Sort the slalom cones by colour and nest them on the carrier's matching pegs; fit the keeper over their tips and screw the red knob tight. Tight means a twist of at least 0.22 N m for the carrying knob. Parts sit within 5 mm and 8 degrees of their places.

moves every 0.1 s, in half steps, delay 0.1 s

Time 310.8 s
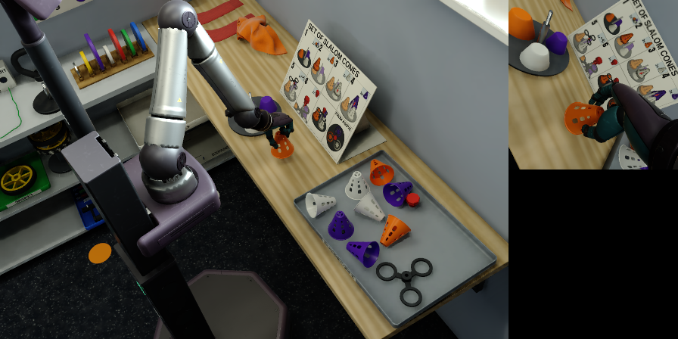C549 R472830566512599492555500584042t515517624i524575625m506573625r490541561l479539556e422696549

R471466527
R461476538500494500500
R453482547502494501500
R447490554502492501500
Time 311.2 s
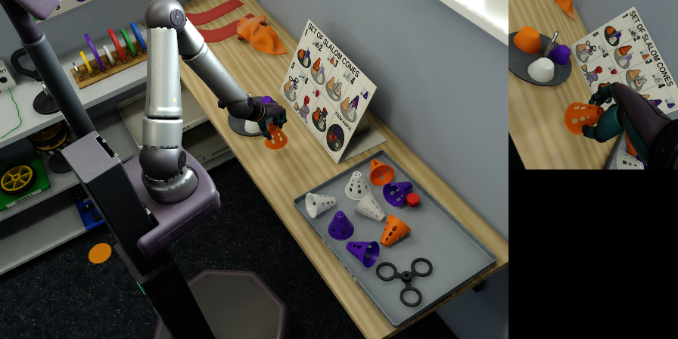C549 R466825572512599493552500585042t515517624i524575625m506573625r490541561l479539556e416692546

R443494559500490500500
R439498563500490500500
R438498565500490500500
R438498565500490500500
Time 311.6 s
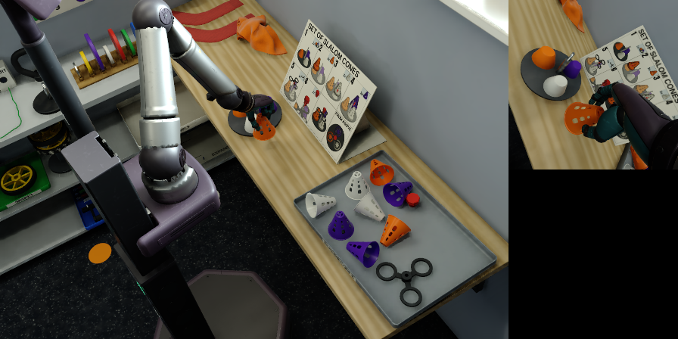C549 R456825583512599493547501588042t515517624i524575625m506573625r490541561l479539556e408692547

R439496566501490498500
R440496565501490498500
R443496565502492501500
R445496563502492501500
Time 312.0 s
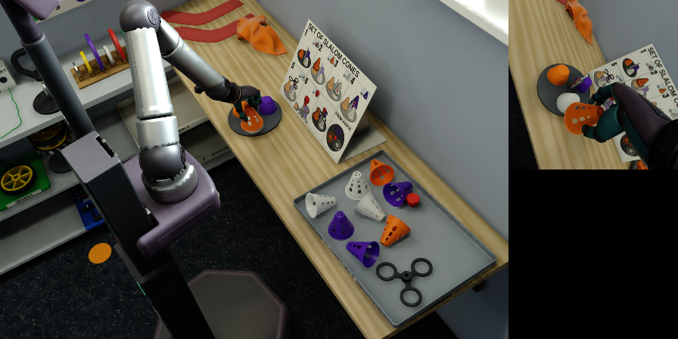C549 R446824595513599494542500591042t515517624i524575625m506573625r490541561l479539556e399694549

R447496563502492501500
R452498561500490500500
R460498561500492500500
R473500561500492500500
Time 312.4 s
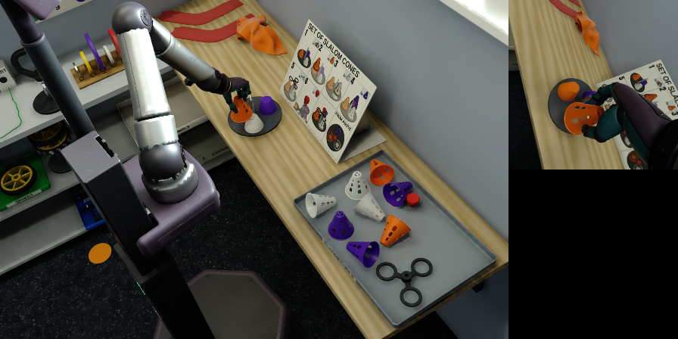C549 R438824607513599495537500593042t515517624i524575625m506573625r490541561l479539556e394696551

R483500562501494498500
R494504561501494498500
R500504561502494501500
R505506555
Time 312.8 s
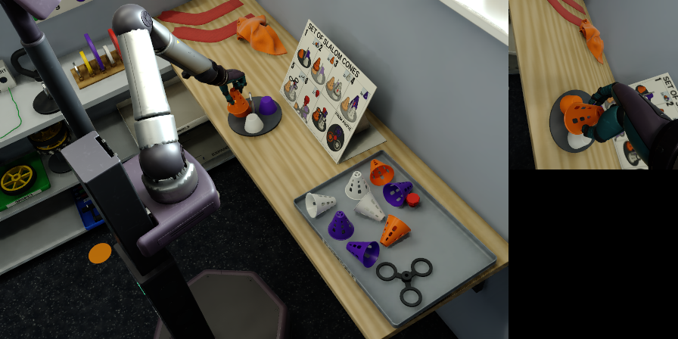C549 R436825618513599495534500594042t515517624i524575625m506573625r490541561l479539556e395699554

R506508548502496501500
R505512537
R502512528501496498500
R503512518
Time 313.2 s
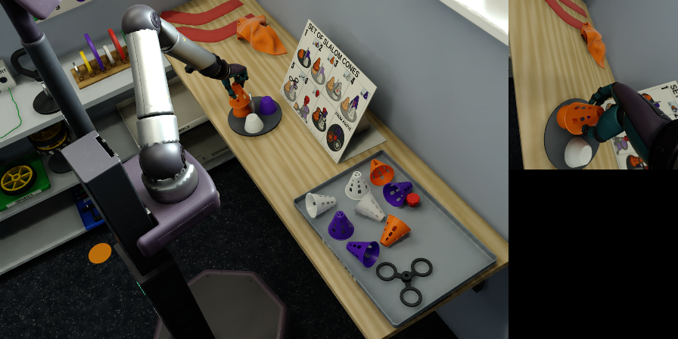C549 R437827626513599496532500595042t515517624i524575625m506573625r490541561l479539556e398703557

R502510510
R500508503
R500506500
hold
